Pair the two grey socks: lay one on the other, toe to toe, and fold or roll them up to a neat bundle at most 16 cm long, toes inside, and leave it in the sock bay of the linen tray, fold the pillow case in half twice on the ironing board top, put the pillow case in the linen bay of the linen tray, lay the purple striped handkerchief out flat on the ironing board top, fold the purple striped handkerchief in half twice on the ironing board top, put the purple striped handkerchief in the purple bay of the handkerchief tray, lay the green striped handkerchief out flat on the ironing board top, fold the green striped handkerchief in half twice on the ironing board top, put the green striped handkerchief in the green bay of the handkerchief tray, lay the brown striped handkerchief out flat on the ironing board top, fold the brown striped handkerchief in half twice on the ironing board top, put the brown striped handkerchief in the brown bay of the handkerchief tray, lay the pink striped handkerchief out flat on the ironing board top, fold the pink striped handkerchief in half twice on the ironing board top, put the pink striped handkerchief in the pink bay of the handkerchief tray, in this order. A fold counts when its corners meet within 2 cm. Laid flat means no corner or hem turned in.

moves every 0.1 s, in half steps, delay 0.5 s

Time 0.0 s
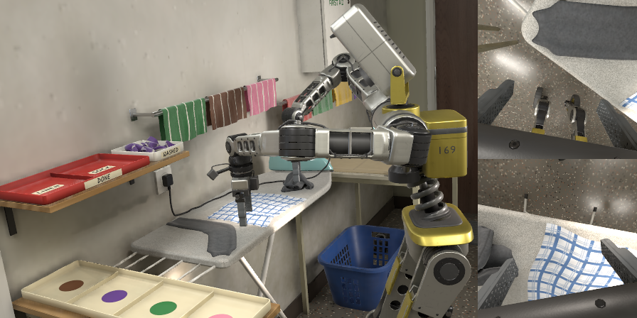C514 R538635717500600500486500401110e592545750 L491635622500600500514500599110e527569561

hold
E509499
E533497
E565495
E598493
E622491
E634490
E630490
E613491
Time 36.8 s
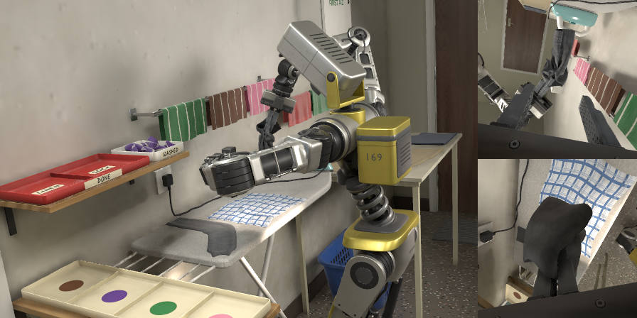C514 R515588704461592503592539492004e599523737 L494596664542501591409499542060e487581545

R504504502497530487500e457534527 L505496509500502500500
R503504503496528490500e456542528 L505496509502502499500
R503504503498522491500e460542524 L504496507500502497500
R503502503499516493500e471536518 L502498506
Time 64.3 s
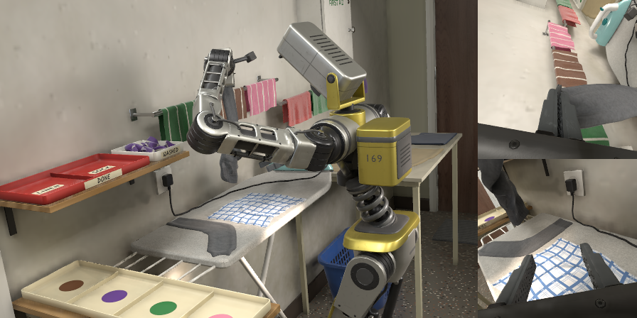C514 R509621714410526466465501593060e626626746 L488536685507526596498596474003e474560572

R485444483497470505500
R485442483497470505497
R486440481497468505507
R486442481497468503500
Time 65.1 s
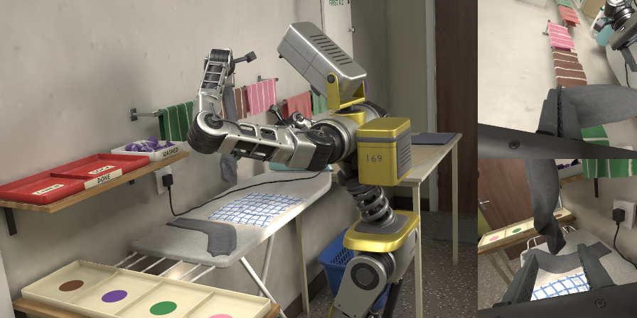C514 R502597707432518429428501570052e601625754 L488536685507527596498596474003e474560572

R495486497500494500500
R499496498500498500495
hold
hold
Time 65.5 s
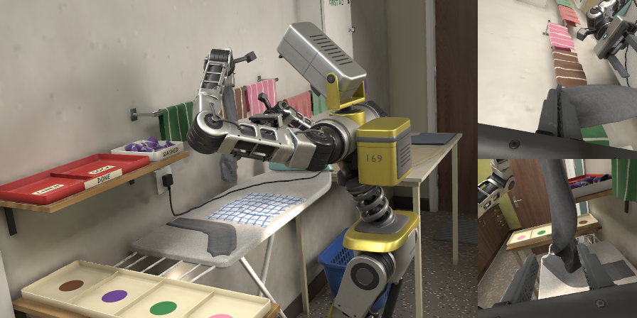C514 R499586704448514416415500553052e585622754 L488536685507526596498596474003e474560572

hold
hold
R490492498500496500503
R478482493500490500511
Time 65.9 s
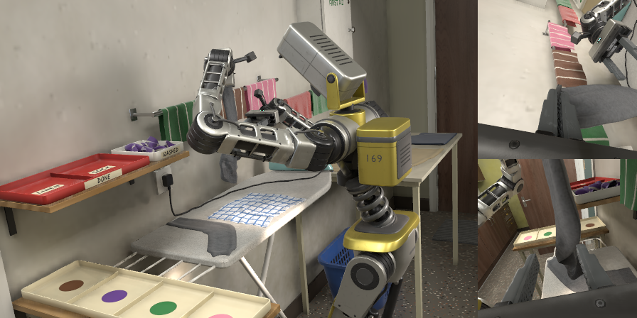C514 R498584704450514414413500550050e583621754 L488536685507526596498596474003e474560572

R464476484499484498500
R461476473499482498500
R463486458500488500500
R467498444
R471506443500498500500
R477510446500500500495
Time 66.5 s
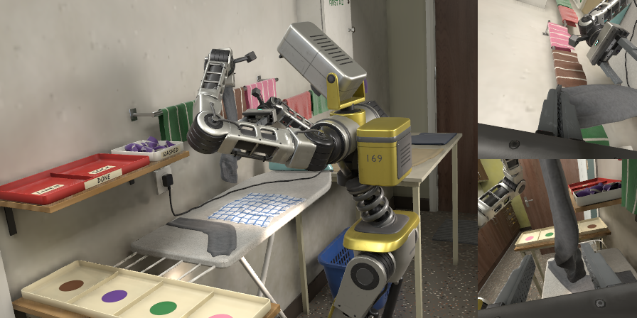C514 R495582703455514412411500546061e574618752 L488536685507527596498596474003e474560572

R482508449
R486506454
R492504473
R498502491
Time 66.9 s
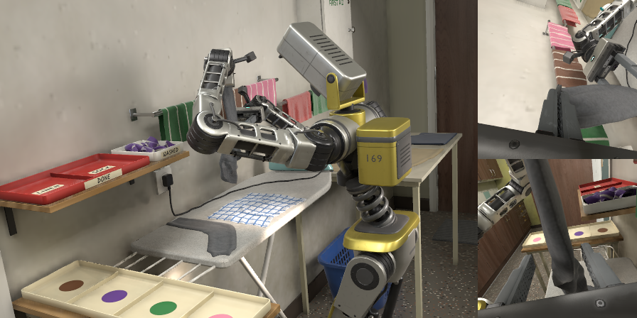C514 R487579692462514409408500538061e564616748 L488536685507526596498596474003e474560572

hold
R500500500500500500466
hold
hold
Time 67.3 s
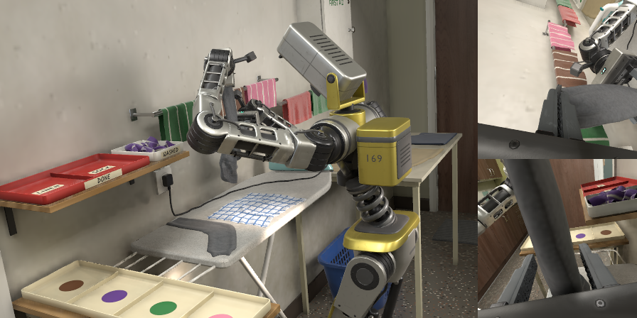C514 R483581682462514408408500538056e560617745 L488536685507526596498596474003e474560572

hold
R501500502500500500490
R500500500500500500490
R500500500500500500495
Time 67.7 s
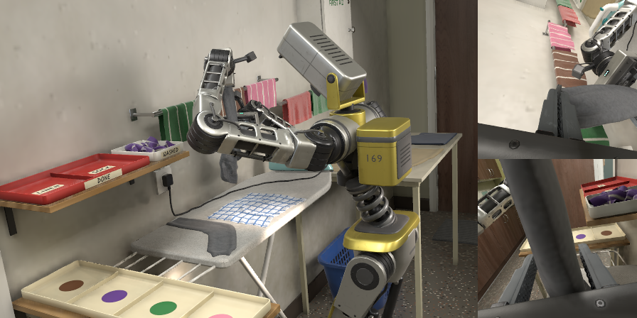C514 R483581681462514409408500539026e560617745 L488536685507526596498596474003e474560572

hold
R500500500500500500503
hold
hold
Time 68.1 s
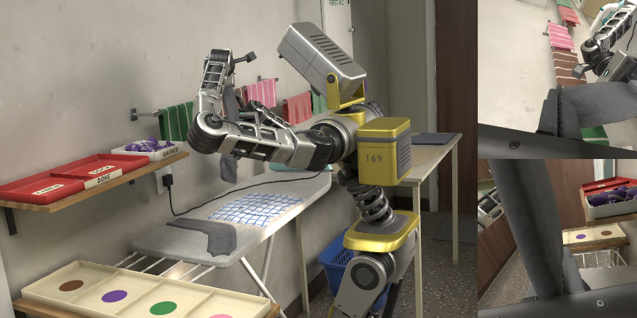C514 R483581681462514409408500539012e560617745 L488536685507526596498596474003e474560572

hold
hold
hold
hold
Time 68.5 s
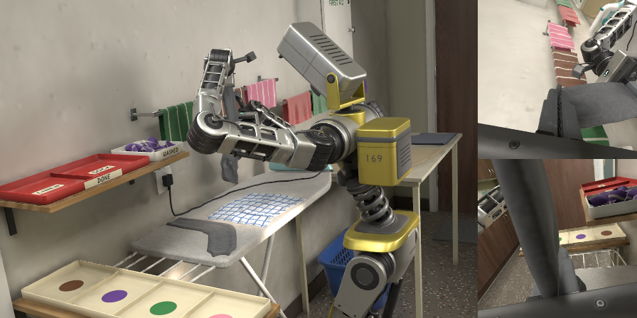C514 R483581681462514409408500539006e560617745 L488536685507526596498596474003e474560572

hold
hold
hold
R497506500
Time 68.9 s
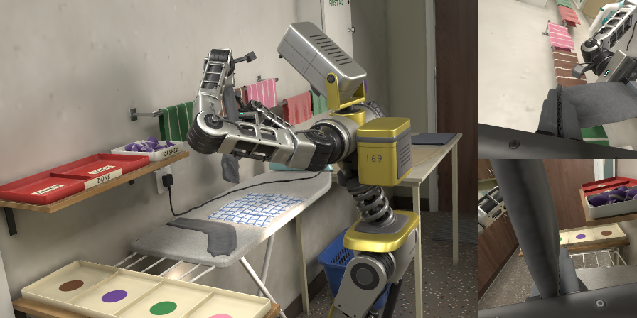C514 R483581681462514409408500539006e560617745 L488536685507526596498596474003e474560572

R496510498
R497512497
R497512497
R496512495
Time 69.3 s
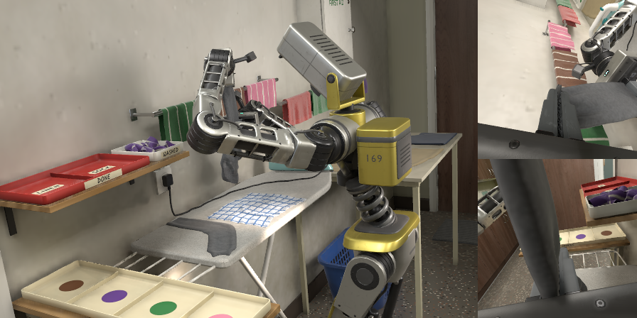C514 R483581681462514409408500539006e560617745 L488536685507526596498596474003e474560572

R496512495
R497512497
R499512498
R499512498
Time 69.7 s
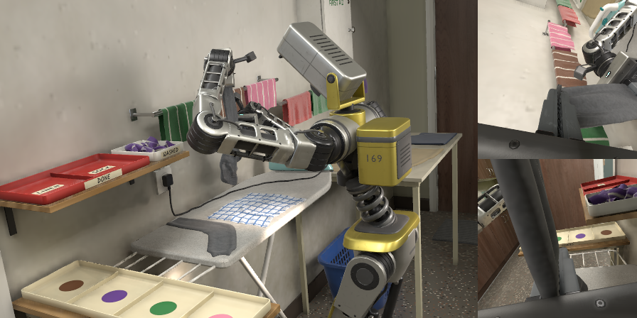C514 R483583681462514409408500538006e561618744 L488536685507527596498596474003e474560572

R497510497
R497510497
R497512497
R497512497
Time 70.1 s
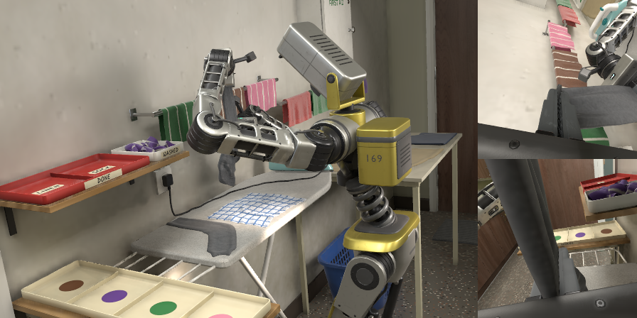C514 R482586680462514409408500538006e561619743 L488536685507527596498596474003e474560572

R497510497
R499510496
R499510496
R497508497
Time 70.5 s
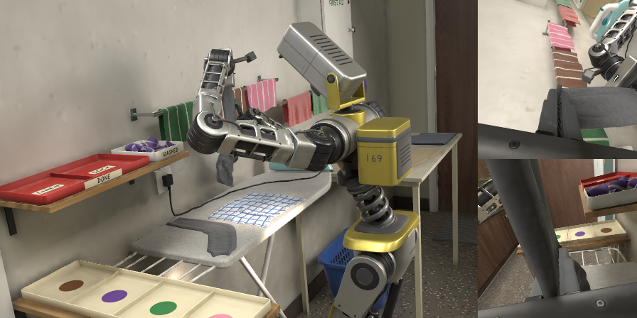C514 R481588680462514409408500539006e561621743 L488536685507526596498596474003e474560572

R499510498
R500512497
R500512497
R497510497
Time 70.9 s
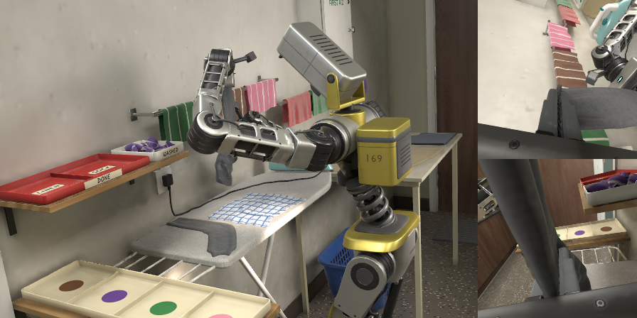C514 R481591679462514409408500539006e561622742 L488536685507526596498596474003e474560572

R497510497
R499510498
R499512498
R497512497
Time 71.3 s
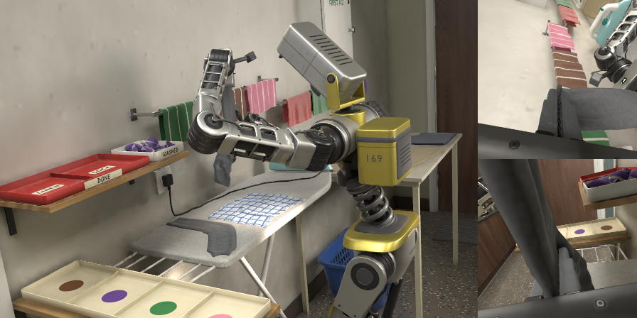C514 R481593678462514409408500539006e562623742 L488536685507527596498596474003e474560572

R497510497
R499510498
R499510498
R497510497
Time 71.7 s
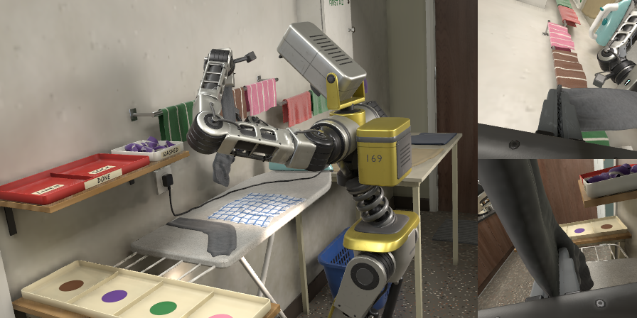C514 R480595678462514409408500538006e562624741 L488536685507526596498596474003e474560572

R497510497
R497510500
R497506500
hold
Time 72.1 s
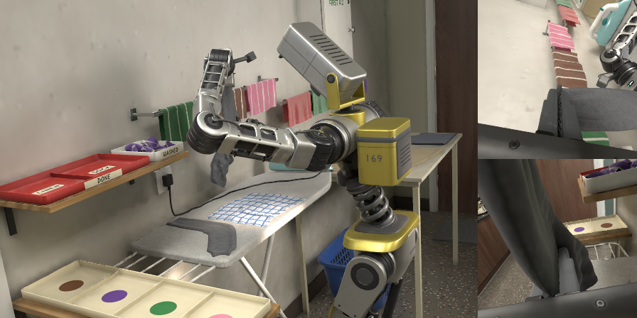C514 R480598677462514409408500538006e563625740 L488536685507526596498596474003e474560572

hold
hold
hold
hold
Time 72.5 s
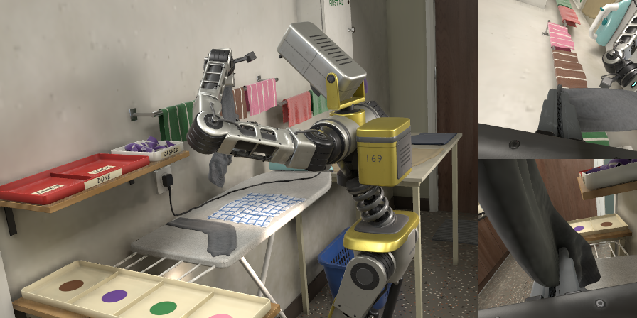C514 R479600677462514409408500539006e563626740 L488536685507527596498596474003e474560572

hold
hold
hold
hold
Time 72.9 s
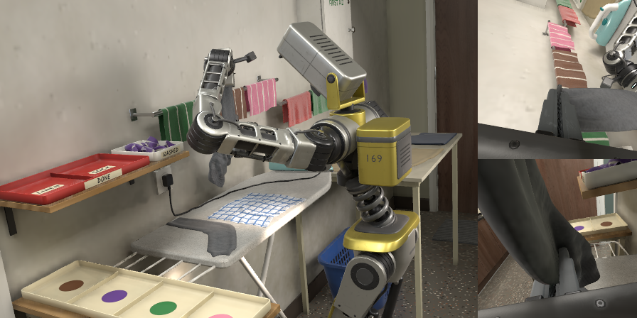C514 R479600677462514409408500539006e563626740 L488536685507526596498596474003e474560572

hold
hold
hold
hold
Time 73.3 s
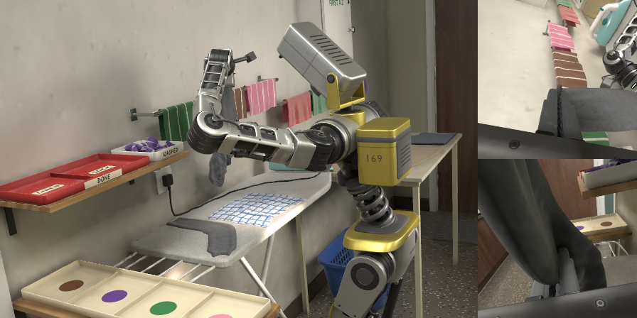C514 R479600677462514409408500539006e563626740 L488536685507526596498596474003e474560572

hold
hold
hold
hold
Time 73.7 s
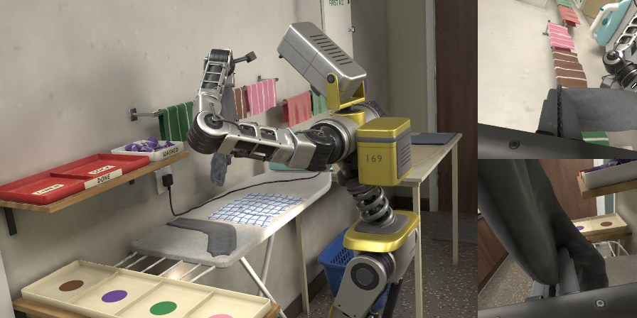C514 R479600677462514409408500539006e563626740 L488536685507526596498596474003e474560572

R502494499493498504503
R502486499484498506505
R500480497477500510500
R500476497474500513500
R499474496471500512500
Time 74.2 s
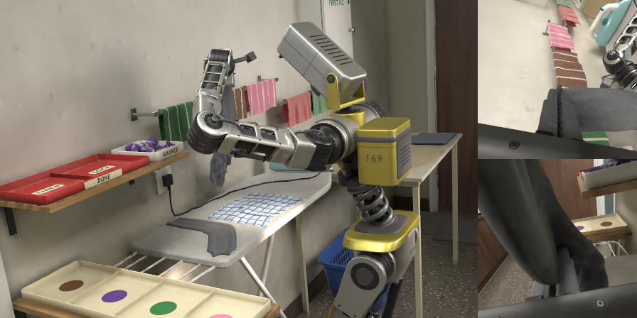C514 R479600677462514409408500539006e563626740 L488536685507526596498596474003e474560572

R498472494468500512500
R499474493468500512500
R498474491471500512497
R498474489471500512509
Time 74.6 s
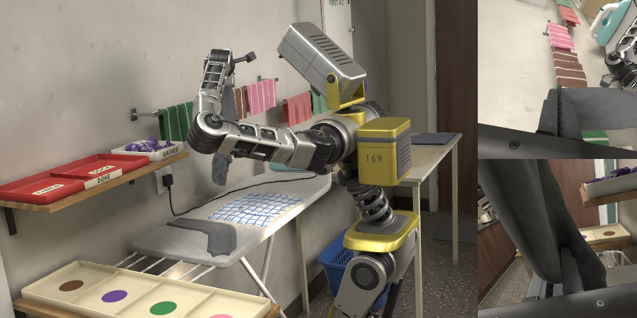C514 R479597676462499407407500538011e564631735 L488536685507526596498596474003e474560572

R497474487471500512500
R496480490477500510500
R499488496484500506500
R500496497491500502500
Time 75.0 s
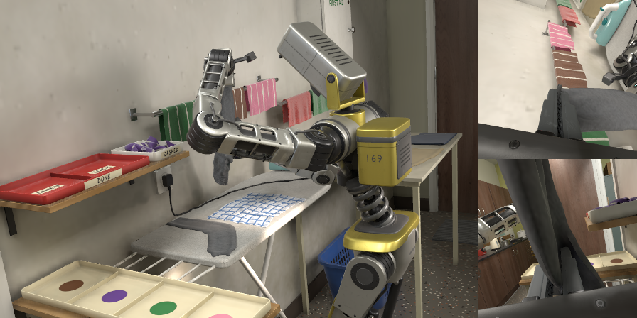C514 R479591675463474411407500538009e563638726 L488536685507526596498596474003e474560572

hold
hold
hold
hold
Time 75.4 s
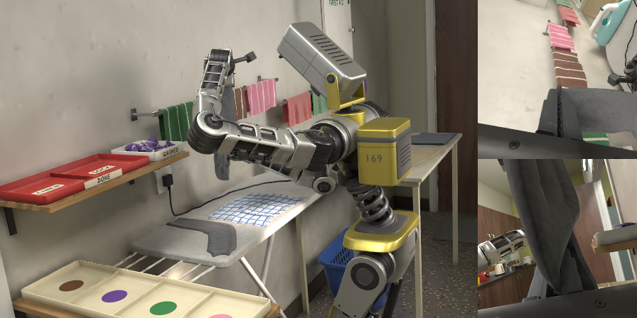C514 R478586673466455417407500538010e562642717 L488536685507526596498596474003e474560572

hold
hold
hold
hold
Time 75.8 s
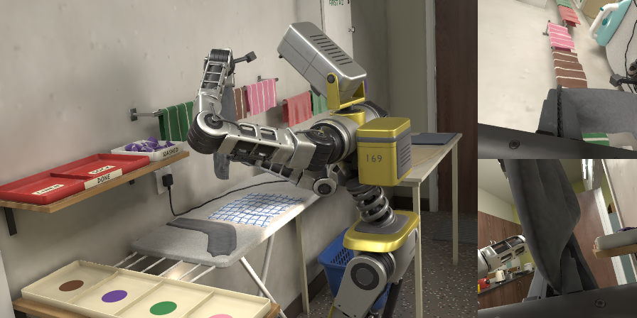C514 R478585673467453419407500538010e562642716 L488536685507526596498596474003e474560572

hold
hold
hold
hold
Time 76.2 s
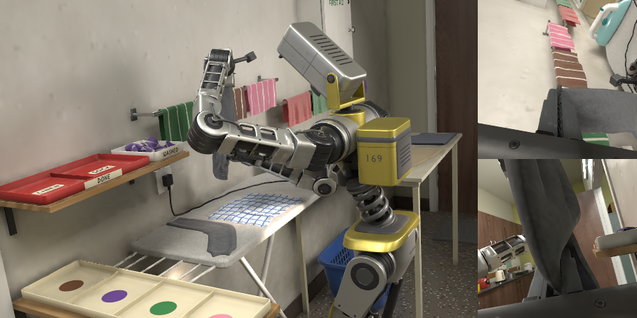C514 R478585672467453418407500538010e562642716 L488536685507526596498596474003e474560572

hold
hold
hold
R500498500500500500520
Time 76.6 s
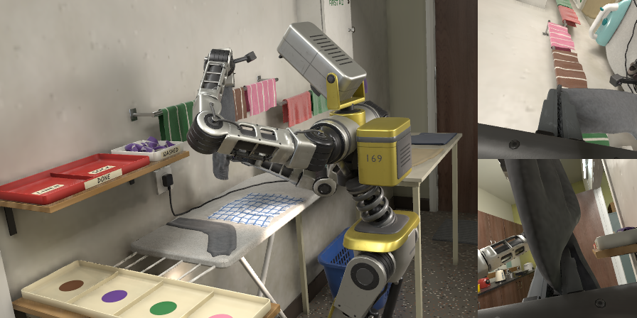C514 R478585672467453418407500538010e562642716 L488536685507526596498596474003e474560572

hold
R500500500
hold
R500500500500500500530
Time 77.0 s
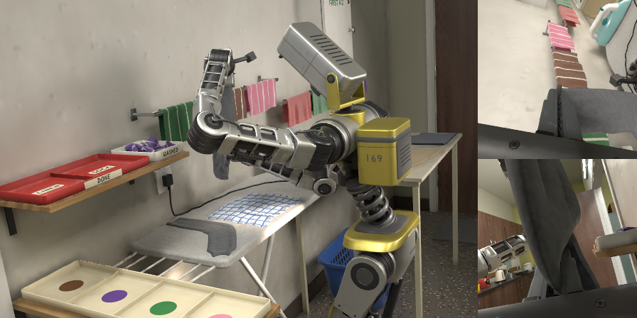C514 R478585673467453418407500538010e562642716 L488536685507526596498596474003e474560572

R501500502503502500500 L500498500
R505502509506504498500
R515508532513506494500e520500535 L500496500
R524512551519508491500 L500494500e506496498
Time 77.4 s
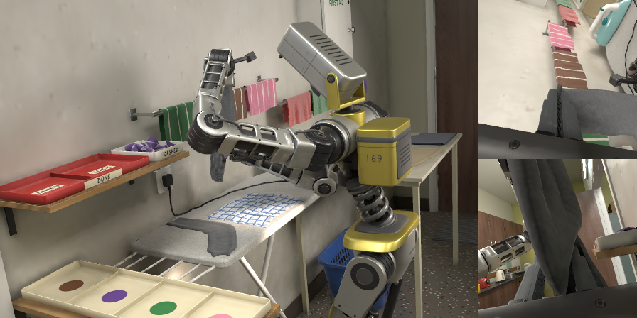C514 R478585672467453418407500538030e562642716 L488536685507526596498596474003e474560572

R525514558516508491500 L499494498
R526514557513506494500 L500494497
R526516557513506494500 L500494497
R527518558513506494500 L499494498
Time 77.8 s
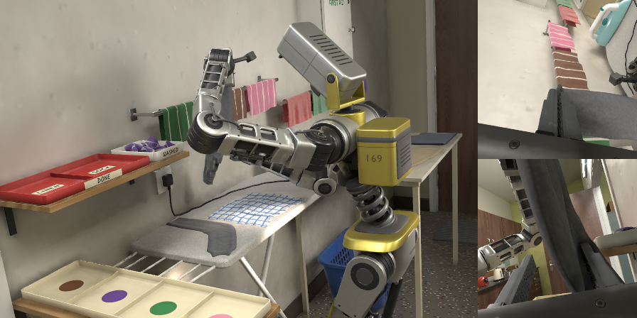C514 R479586674464456418408500540060e564642720 L488535685507526596498596474003e474560572

R530520556515508492500 L499492498
R528520547518512490505 L499492498
R524518530518518490500 L497490500
R522514516515524490504 L494490500
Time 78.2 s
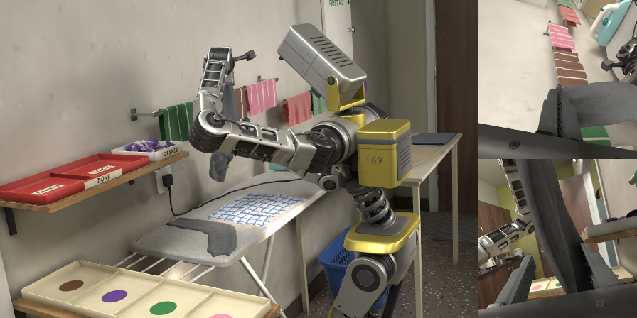C514 R485589687457469415411500545060e573641732 L488534685507526596498596474003e475559572

R525512504514528488500 L493486501
R530510498511528488500 L490482501
R533510495511528488503 L489484502
R529510493512528489505 L486484502
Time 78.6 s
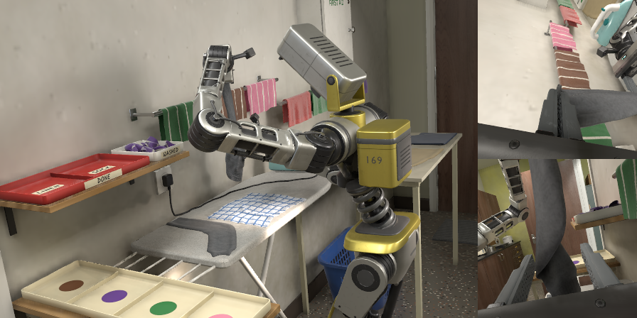C514 R491593698448483416415500553065e584638740 L488532685507526596498596474003e475558573

R525508492512528489500e551462524 L484484503
R518508490511528488500 L484482503
R505510485508530491500 L484480503
R491512478506530492500 L483480502
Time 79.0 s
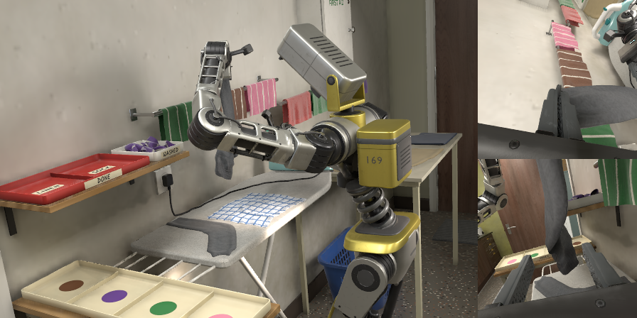C514 R497596699431496428428502569064e599634747 L486529685507526596498596474003e475557574

R478512469505532493500 L485478498
R472508466502530496500 L488480495
R480502477500520497500 L490484495
L493490498
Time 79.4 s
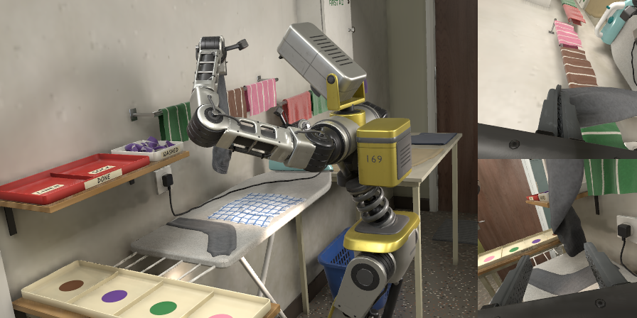C514 R502598697417508445445500584069e606628751 L483525685507527596498596473003e474556577

hold
hold
hold
hold
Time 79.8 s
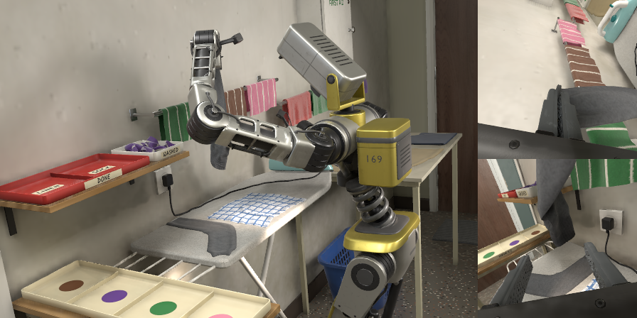C514 R498600690407512464464500593069e593640740 L479521685507527596498596474003e474554579

hold
hold
hold
hold
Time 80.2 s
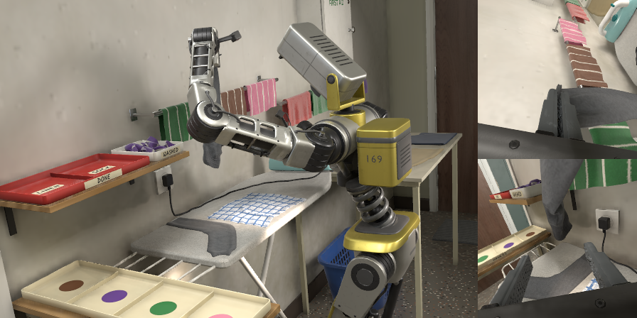C514 R497600690407513466466500594069e593640740 L479520685507527596498596474003e474554579

hold
hold
hold
hold
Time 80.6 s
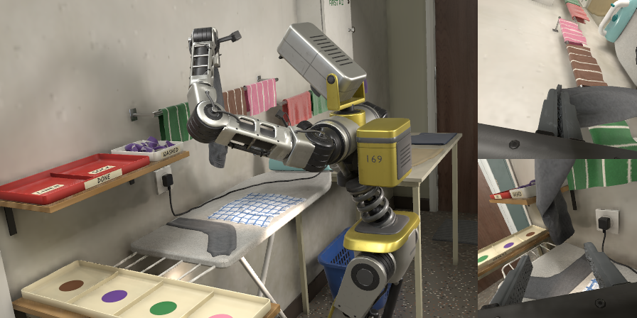C514 R497600690407513466466500594069e593640740 L479520685507526596498596474003e474554579

hold
hold
hold
hold
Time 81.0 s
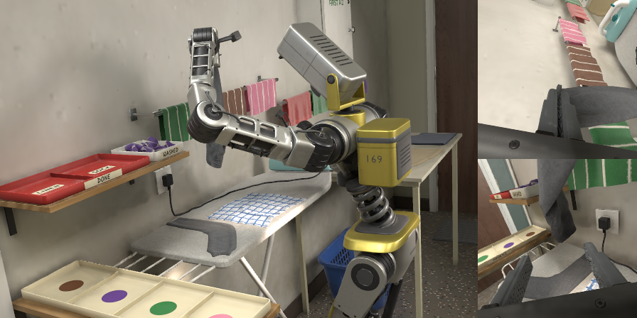C514 R497600690407513466466500594069e593640740 L479520685507526596498596474003e474554579

hold
hold
hold
hold
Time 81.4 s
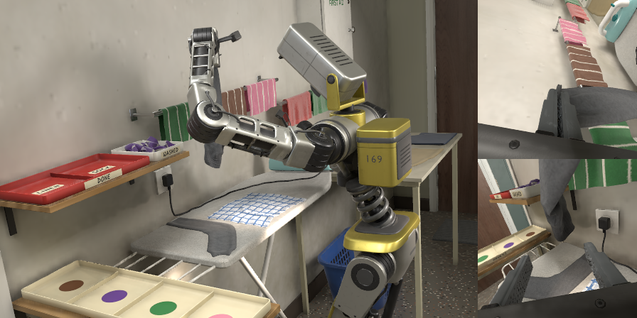C514 R497600690407513466466500594069e593640740 L479520685507526596498596474003e474554579

R493496504502492499505
R484492509503484495503
R475490514506478492500
R471490515509472489500
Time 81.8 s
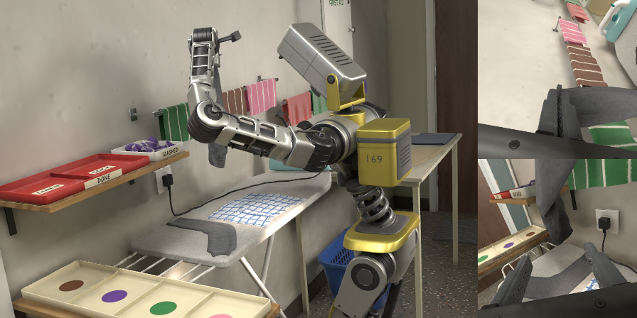C514 R497600690407513466466500594069e593640740 L479520685507526596498596474003e474554579

R471492515508470488500
R472492514508470488500
R475494511508470488500
R477494507506470489503
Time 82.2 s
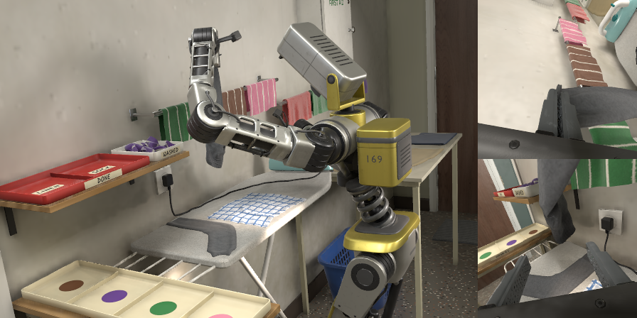C514 R495599691410516459458499591072e590633746 L479520685507526596498596474003e474554579

R477496504506470489500
R475498498508468491500
R469502490509468492500
R463506479509470495500
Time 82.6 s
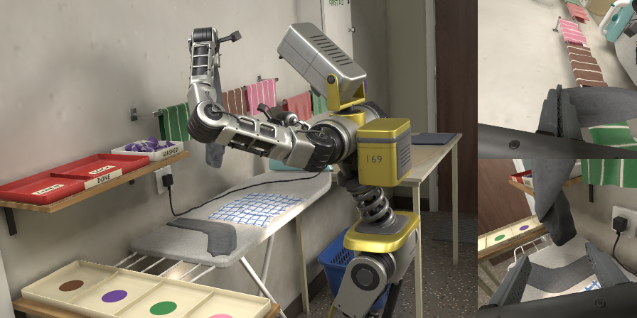C514 R488597694424527441439498579072e582622753 L479520685507526596498596474003e474554579

R462510466507474496500
R466514455506478495497
R466520450
R468524448503498500500
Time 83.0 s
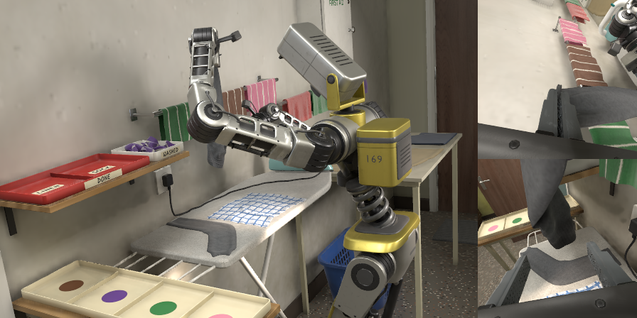C514 R483596695442536427421500562075e570616751 L479520685507527596498596474003e474554579

R476520460
R485512474
hold
R497502497
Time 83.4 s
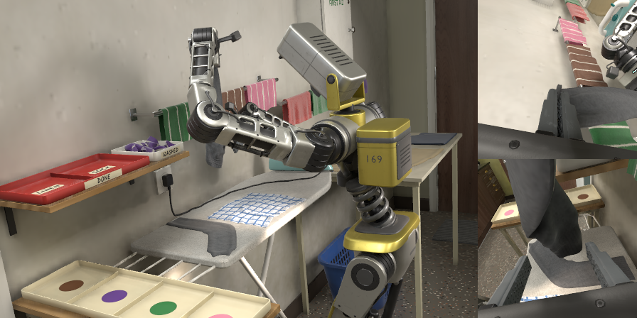C514 R475599687458542419411500546072e557613744 L479520685507527596498596474003e474554579

R500500500
hold
hold
hold
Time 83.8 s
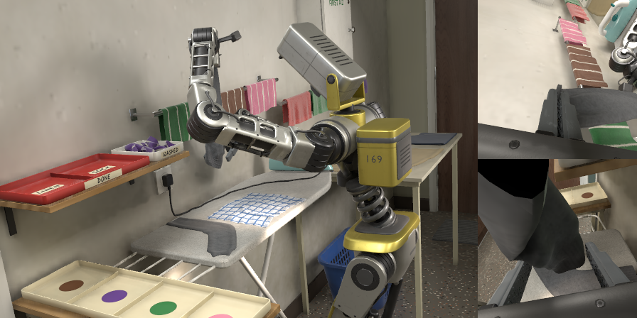C514 R470603679458542420411499546072e554614741 L479520685507526596498596474003e474554579

hold
hold
hold
hold
